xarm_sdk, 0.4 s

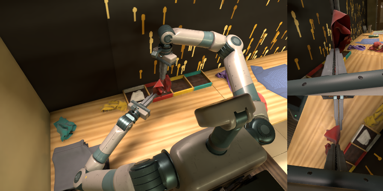R 559 -55 422, -1 0 -100, 94 33 0, 2. L 549 -1 299, 50 -87 0, -87 -50 0, 4. Base. Camera -118 326 1097, 63 -25 -73, -37 -93 -1
right.set_servo_cartesian([558.9, -55.0, 422.2, -179.7, -0.1, 109.4])
right.set_gripper_position(15)
left.set_servo_cartesian([549.0, -0.8, 299.3, 87.1, -89.7, 32.8])
left.set_gripper_position(23)
base.move(0.0, 0.0, 0.0)

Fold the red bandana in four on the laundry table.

right.set_servo_cartesian([558.3, -55.3, 422.3, -179.7, -0.1, 109.5])
right.set_gripper_position(214)
left.set_gripper_position(0)
base.move(0.0, -0.1, 0.0)
